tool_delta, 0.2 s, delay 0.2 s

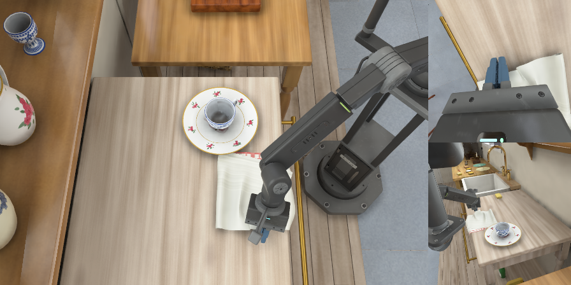R 96 999 189, -13 87 -48, -97 0 25, 2. Camera 1039, -2 92 40, 100 2 0

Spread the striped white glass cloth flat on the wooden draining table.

R505499481500502498498
